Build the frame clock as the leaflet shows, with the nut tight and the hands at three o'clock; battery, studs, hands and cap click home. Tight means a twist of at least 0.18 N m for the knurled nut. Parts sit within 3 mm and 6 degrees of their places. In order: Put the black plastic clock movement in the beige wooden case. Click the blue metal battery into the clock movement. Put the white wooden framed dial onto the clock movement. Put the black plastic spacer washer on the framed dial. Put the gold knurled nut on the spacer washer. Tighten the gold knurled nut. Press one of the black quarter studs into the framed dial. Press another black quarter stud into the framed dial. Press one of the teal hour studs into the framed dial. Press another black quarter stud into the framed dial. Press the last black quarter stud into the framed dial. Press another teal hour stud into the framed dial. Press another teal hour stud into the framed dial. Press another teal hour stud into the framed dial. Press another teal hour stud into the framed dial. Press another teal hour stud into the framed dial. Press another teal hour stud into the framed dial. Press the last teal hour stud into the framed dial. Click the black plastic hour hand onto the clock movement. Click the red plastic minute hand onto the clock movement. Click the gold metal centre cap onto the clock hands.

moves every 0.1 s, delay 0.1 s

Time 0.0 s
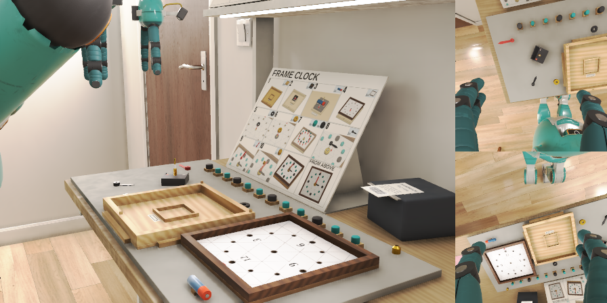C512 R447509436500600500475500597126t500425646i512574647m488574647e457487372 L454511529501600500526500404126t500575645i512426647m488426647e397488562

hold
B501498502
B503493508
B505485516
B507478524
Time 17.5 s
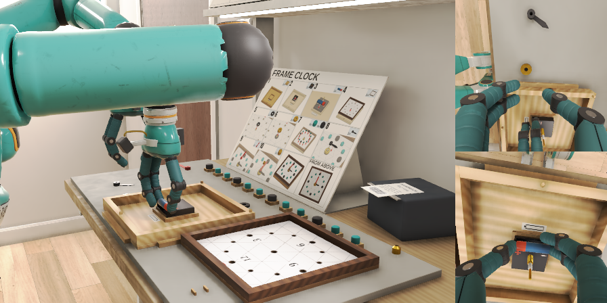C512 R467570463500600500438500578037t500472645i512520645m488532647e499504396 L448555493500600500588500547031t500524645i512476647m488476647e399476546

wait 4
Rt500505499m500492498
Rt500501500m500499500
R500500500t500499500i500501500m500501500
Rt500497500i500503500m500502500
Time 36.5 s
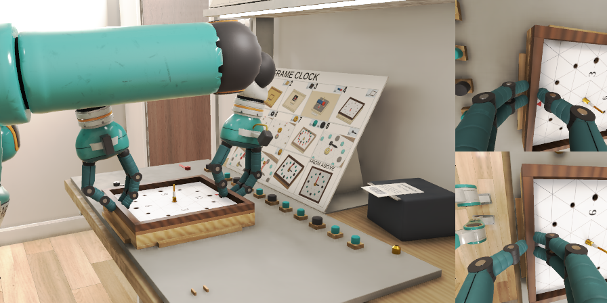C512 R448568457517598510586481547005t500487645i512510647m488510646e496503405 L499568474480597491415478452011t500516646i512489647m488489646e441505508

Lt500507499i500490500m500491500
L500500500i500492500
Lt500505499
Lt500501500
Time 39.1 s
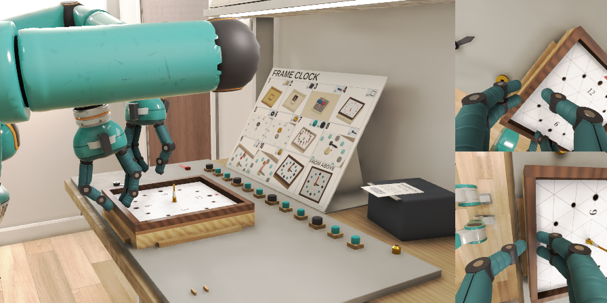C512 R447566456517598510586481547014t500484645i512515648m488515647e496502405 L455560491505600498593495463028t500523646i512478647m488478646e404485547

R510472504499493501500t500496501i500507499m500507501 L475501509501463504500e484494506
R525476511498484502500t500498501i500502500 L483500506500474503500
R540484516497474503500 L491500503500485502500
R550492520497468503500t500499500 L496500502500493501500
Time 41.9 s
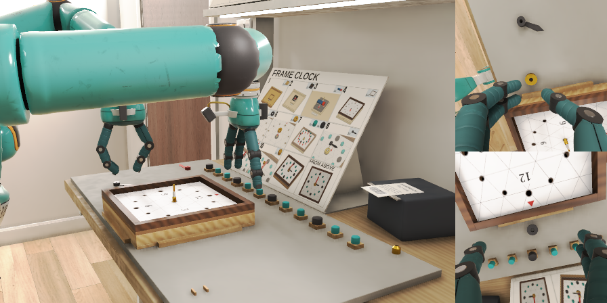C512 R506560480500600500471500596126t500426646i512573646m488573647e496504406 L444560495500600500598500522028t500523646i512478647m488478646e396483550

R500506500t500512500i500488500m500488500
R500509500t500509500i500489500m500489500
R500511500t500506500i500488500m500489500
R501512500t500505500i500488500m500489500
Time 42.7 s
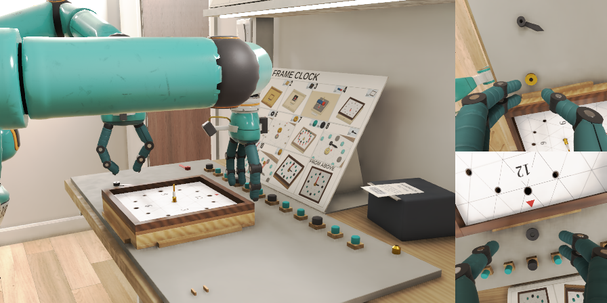C512 R506568480500600499471501596083t500445646i512545646m488546646e496508406 L444560495500600500598500522028t500523646i512478647m488478646e396483550

R500512501t500509497i500489488m500488486
R501512500t500509494i500490493m500489491
R501509500t500509490i500490497m500489495
R500507500501500500500t500510487i500494499m500490499
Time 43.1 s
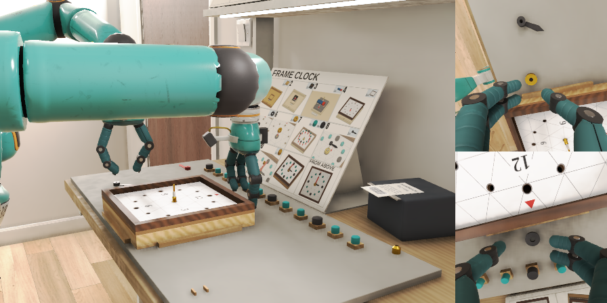C512 R506573480500600499471501596056t500457644i512530631m488531632e495511406 L444561495500600500598500522028t500523646i512478647m488478646e396483550

Rt500511489i500495500m500494500
R500502500t500509493i500497500m500496500
Rt500507497
Rt500506500i500498500
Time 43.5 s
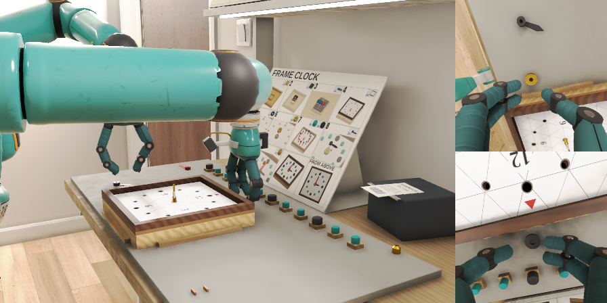C512 R506575480500600500471500596037t500468631i512523631m488522631e496512406 L444560495500600500598500522028t500523646i512478647m488478646e396483550

Rt500505500
Rt500504500
Rt500505499i500498499m500497499 Lt500503501i500497501m500496501
Rt500507497i500496498m500495498 Lt500517505i500483504m500483505
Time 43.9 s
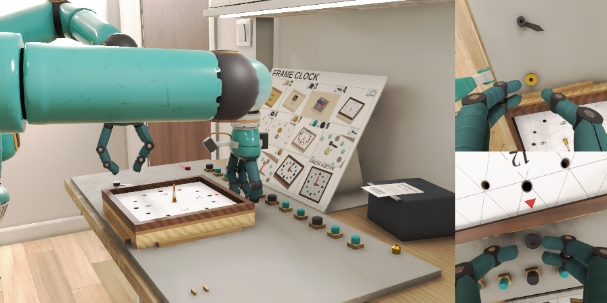C512 R506575480500600500471500596028t500476629i512521631m488521631e495512406 L444560495500600500598500522028t500523646i512478647m488478646e396483550

Ri500495498m500495498 Lt500534505i500465504m500469504
Rt500505498 Lt500542500i500459500m500456500
Lt500536496i500463496m500466497
Rt500502500 Li500477495m500475495
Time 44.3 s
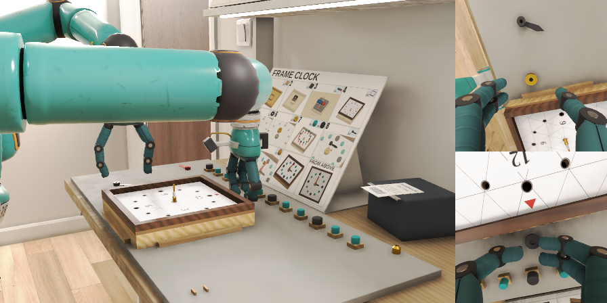C512 R506575480500600500471500596017t500482627i512517629m488516629e495512406 L444560495500600500598500522085t500552651i512449651m488451651e396483550

Lt500511497
Lt500505498
hold
Rt500494503i500505502m500505502 Lm500499500
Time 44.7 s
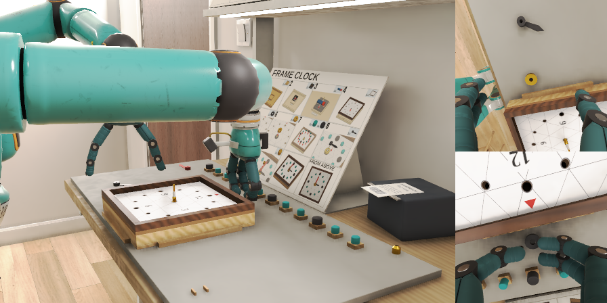C512 R506575480500600500471500596015t500484627i512516629m488516629e495512406 L444560495500600500598500522126t500574646i512427647m488427647e396483550

hold
hold
hold
R500501500t500499500
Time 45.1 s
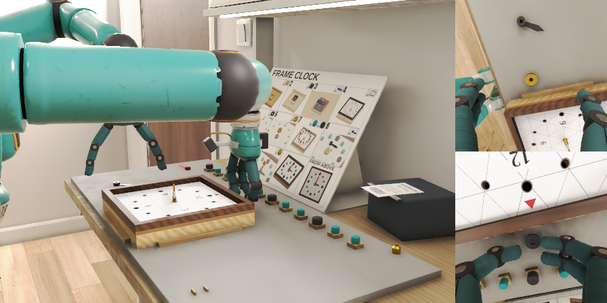C512 R506575480500600500471500596023t500479629i512520630m488520630e495512406 L444560495500600500598500522126t500576645i512427647m488426646e396483550

R499503501
R499505501
R499506501
R500506501
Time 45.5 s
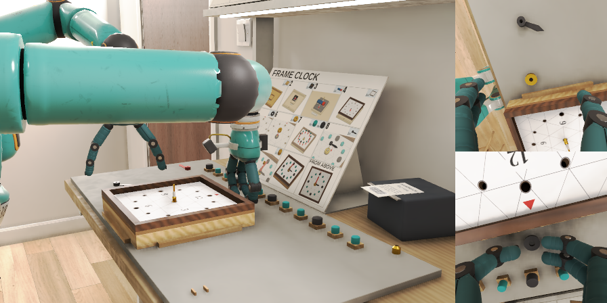C512 R506576480500600500471500596026t500478629i512521631m488521631e495513406 L444560495500600500598500522126t500576645i512427647m488426646e396483550

R500506501
R500506501
R500506500
R500505500
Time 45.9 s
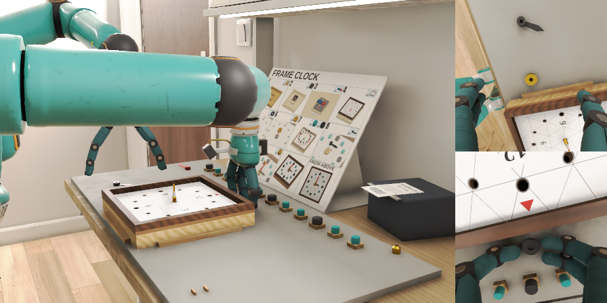C512 R506579481500600500471500596026t500478629i512521631m488521631e495514407 L444560495500600500598500522126t500576645i512427647m488426646e396483550

R500500500
hold
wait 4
Rt500501500i500499500m500499500 Lt500498500i500501500m500501500
R500501500t500505500i500495500m500495500 L500502500t500490500i500509500m500509500
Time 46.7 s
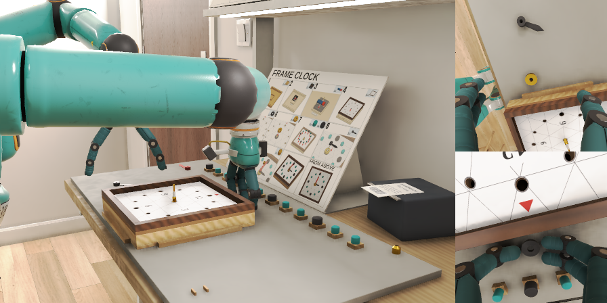C512 R506579481500600500471500596026t500478629i512521631m488521631e495514407 L444560495500600500598500522126t500576645i512427647m488426646e396483550

L500504500t500487500i500512500m500512500
Ri500495500m500495500 L500507500t500488500i500511500m500511500
R500501500t500503500i500495500m500495500 L500510500t500491500i500511500m500511500
Ri500495500m500495500 L499511500t500494500i500511500m500511500
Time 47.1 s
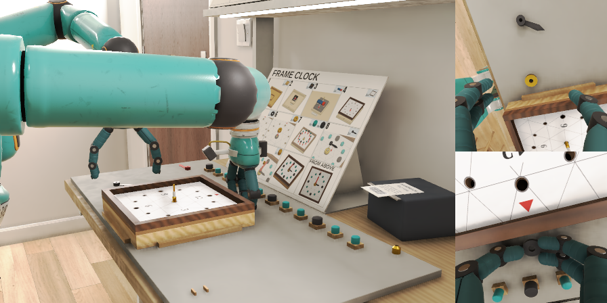C512 R506579481500600500471500596016t500482629i512516631m488516631e495515407 L444563495500600500598500522106t500562646i512439647m488438647e396484550

Rt500498500i500501500m500495500 L499511500t500495500i500511500m500511500
Rt500499499i500499499m500499499 L500511499t500495500i500511500m500511500
Rt500502498i500498498m500499498 L500512499t500493499i500511496m500511497
R500496499t500505498i500496498m500498498 L500512500t500492499i500511492m500511493
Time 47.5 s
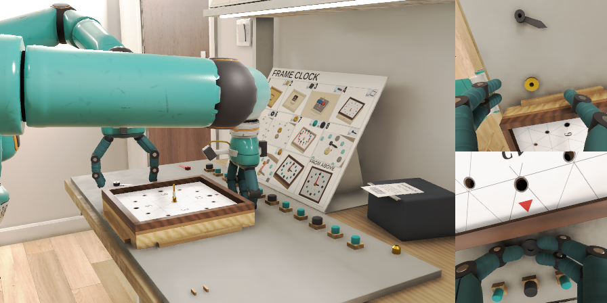C512 R506579481500600500471500596016t500481629i512515630m488513631e495514407 L444568495500600500598500522087t500556646i512452647m488451647e398487550

R500489499499500501500t500503499i500498499m500499499 L499511500t500492500i500512487m500512488
R498478499t500504499i500497499m500498500 L500510500t500492497i500512487m500513486
R493470497 L500510500t500491494i500511491m500511490
R480460491i500496499 L500508500t500491491i500511496m500511495
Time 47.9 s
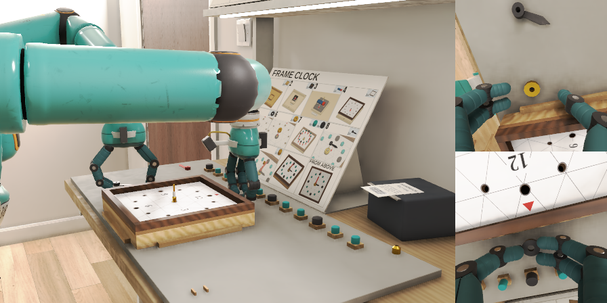C512 R505573480499600500471500596015t500482629i512515630m488513630e495512407 L443572495500600500598500522061t500545644i512468633m488468634e399489550

R465455484m500497499 L500505500t500489488m500508498
R453464479t500504498i500495498e506479482 Lt500489490
R447481476t500505498m500496498e505486483 Lt500491493i500503500m500503500
R450497476i500494498 Lt500493497
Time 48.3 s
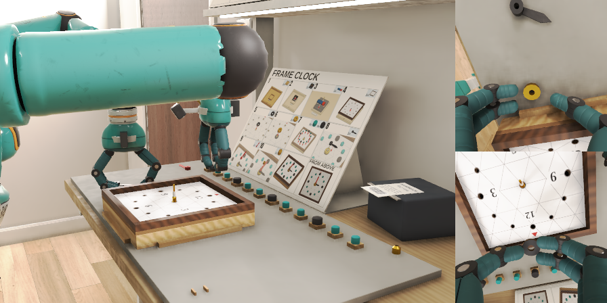C512 R489557473500600500471500596015t500482629i512515631m488513631e498504400 L443574495500600500598500522038t500532631i512476631m488476630e400491550

R457508480 Lt500494499
R472512487 Lt500498501
R486511494t500506497 Lt500496500
R495506498
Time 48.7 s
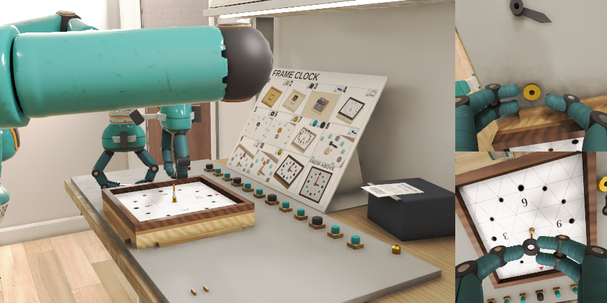C512 R474560466500600500471500596014t500482630i512515631m488513631e499504396 L443574495500600500598500522032t500526630i512478631m488477631e400491550

hold
R500501500 Lt500499500
hold
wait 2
R500501500
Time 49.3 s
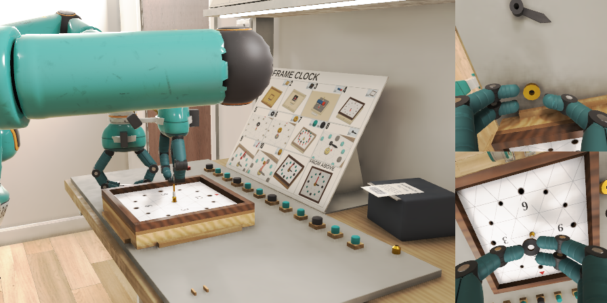C512 R473561466499600499471500596014t500482630i512515631m488513631e499505396 L443574495500600500598500522029t500524630i512478631m488477631e400491550

R499503501
R499505501
R500506501
R500506500
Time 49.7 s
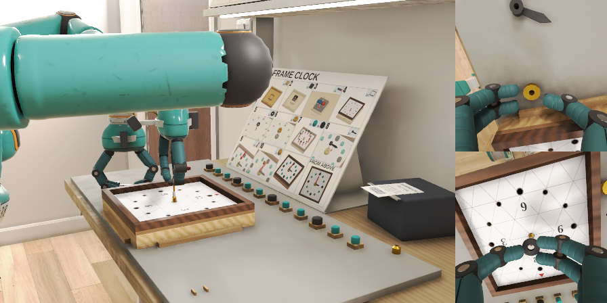C512 R473562466499600499471500596014t500482630i512515631m488513631e499506396 L443574495500600500598500522029t500524630i512478631m488477631e400491550

R500505500
R500505500
R500506500
R500506500
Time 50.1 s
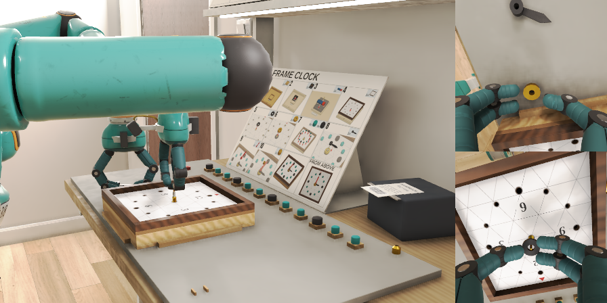C512 R473565466499600499471500596014t500482630i512515631m488513631e499507397 L443574495500600500598500522029t500524630i512478631m488477631e400491550

R500506500
R499506500
R499506500
R500506500
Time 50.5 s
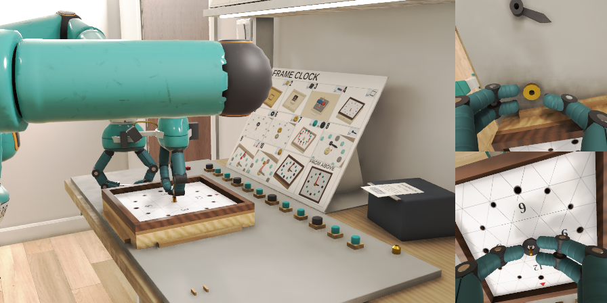C512 R473568466499600499471500596014t500482630i512515631m488513631e499509397 L443574495500600500598500522029t500524630i512478631m488477631e400491550

R500505500
R500505500
R500506500
R500506500
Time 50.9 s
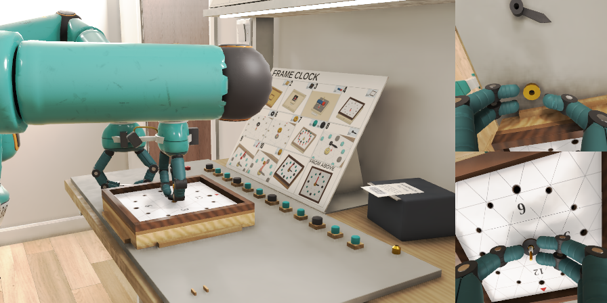C512 R473570466499600499471500596014t500482630i512515631m488513631e499510397 L443574495500600500598500522029t500524630i512478631m488477631e400491550

R500506500i500494496m500497499
R500505500
R500500500
hold
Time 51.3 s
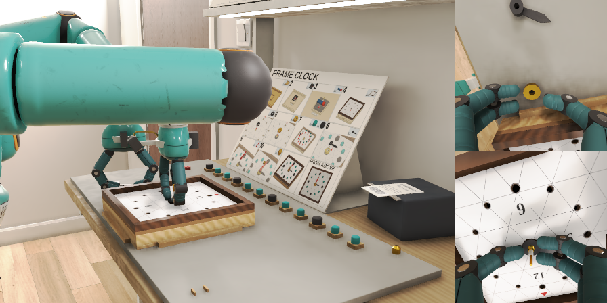C512 R473572466499600499471500596015t500482629i512515631m488513631e499511397 L443574495500600500598500522029t500524630i512478631m488477631e400491550

hold
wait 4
L500501500
L501503500
L501505500
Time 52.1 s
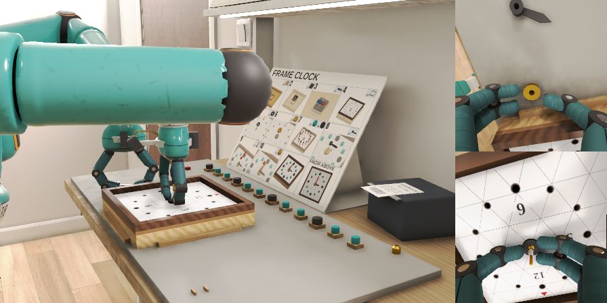C512 R473571466499600499471500596014t500482630i512515631m488513631e499511397 L443574495500600500598500522029t500524630i512478631m488477631e400491550

L501506500
L500506500
L500506500
L500506500
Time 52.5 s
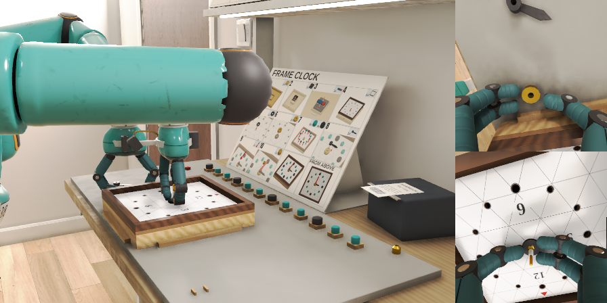C512 R473571466499600499471500596014t500482630i512515631m488513631e499511397 L444577495500600500598500522029t500524630i512478631m488477631e400492550

L500506500
L500505500
L500505500
L500500500
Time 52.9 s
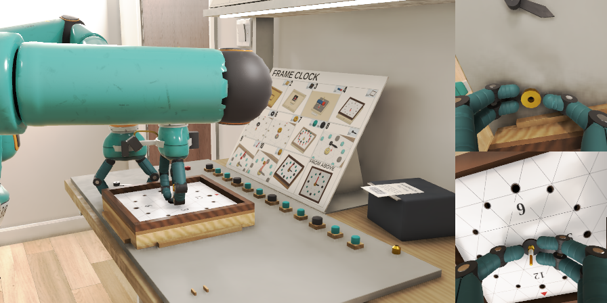C512 R473571466499600499471500596014t500482630i512515631m488513631e499511397 L444579495500600500598500522029t500523630i512478631m488477631e401493550

hold
hold
hold
hold
hold
